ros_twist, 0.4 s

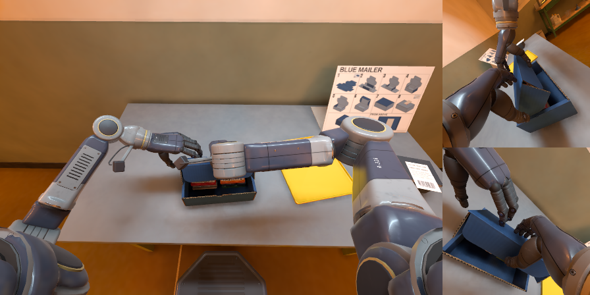R 412 15 157, 1 0 -100, 99 12 1, 63, tips 15 7 124, 21 83 125, 4 86 125, -13 87 122, -28 89 109. L 424 121 161, 3 -34 -94, -9 94 -34, 84, tips 15 3 124, 21 -96 125, 4 -96 125, -13 -97 121, -27 -97 106. Base. Head 0 53. Camera 108 1 656, 60 0 -80, 0 -100 0

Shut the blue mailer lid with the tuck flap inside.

right_twist: {linear: {x: -0.021, y: -0.003, z: -0.030}, angular: {x: 0.02, y: -0.29, z: 0.00}}
right_gripper: {position: 0.060}
right_thumb: {thumb_x: -0.003, thumb_y: 0.001, thumb_z: 0.000}
right_index: {index_x: 0.001, index_y: 0.005, index_z: 0.000}
right_middle: {middle_x: 0.000, middle_y: 0.000, middle_z: 0.000}
right_ring: {ring_x: 0.000, ring_y: 0.000, ring_z: 0.000}
right_little: {little_x: 0.000, little_y: 0.000, little_z: 0.000}
left_twist: {linear: {x: 0.003, y: 0.007, z: 0.006}, angular: {x: 0.00, y: 0.00, z: 0.00}}
left_gripper: {position: 0.070}
left_thumb: {thumb_x: 0.000, thumb_y: -0.017, thumb_z: 0.000}
left_index: {index_x: -0.001, index_y: 0.009, index_z: -0.001}
left_middle: {middle_x: 0.001, middle_y: 0.014, middle_z: 0.000}
left_ring: {ring_x: 0.000, ring_y: 0.018, ring_z: 0.000}
left_little: {little_x: 0.000, little_y: 0.021, little_z: 0.007}
cmd_vel: {linear: {x: 0.000, y: 0.000}, angular: {z: 0.000}}
head: {pan: 0.00, tilt: 0.00}
